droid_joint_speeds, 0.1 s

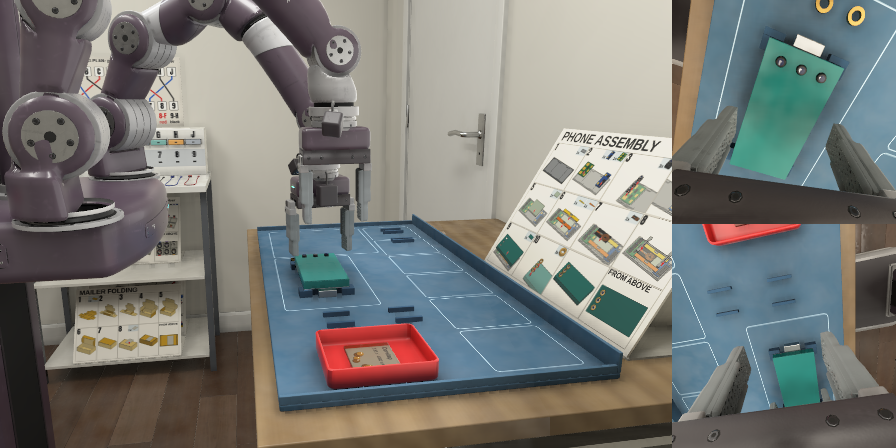R joints -5 8 25 103 0 44 -84, 413 -161 162, 1 0 -100, -100 1 -1, 70. L joints -28 24 30 90 0 36 -52, 416 2 70, 0 0 -100, 99 17 0, 88. Torso joints 660. Base. Camera 274 -927 324, 18 96 -22, 98 -18 -1

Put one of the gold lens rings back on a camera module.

[0.00, 0.00, 0.00, 0.00, 0.00, 0.00, 0.00, 0.25, 0.14, -0.04, 0.01, 0.04, 0.01, -0.01, 0.59, 0.15, 0.000, 0.000, 0.000, 0.00]
